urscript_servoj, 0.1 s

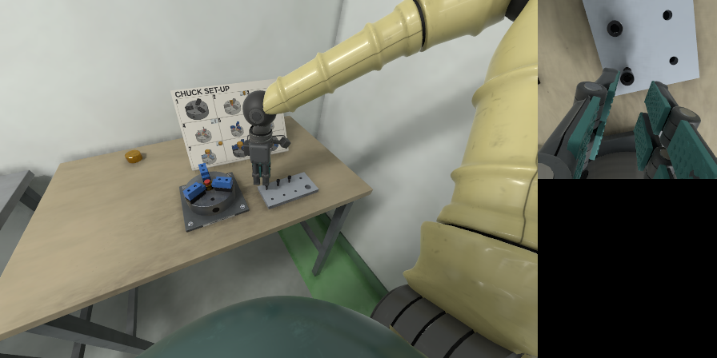R joints 145 38 36 126 -61 -58 -3, 577 -176 80, 0 0 -100, -89 45 0, 26. Torso joints 529. Base. Head -21 44. Camera 127 -30 522, 67 -26 -69, -36 -93 0
servoj([2.5266, 0.6593, 0.6294, 2.2070, -1.0591, -1.0189, -0.0543])
rq_move(196)
set_torso([0.529])
set_base([0.000, 0.000, 0.0000])
set_head([-0.3635, 0.7645])

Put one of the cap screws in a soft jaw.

servoj([2.5195, 0.6561, 0.6265, 2.2049, -1.0640, -1.0119, -0.0534])
rq_move(205)
set_base([0.000, 0.000, -0.0001])
set_head([-0.3609, 0.7645])
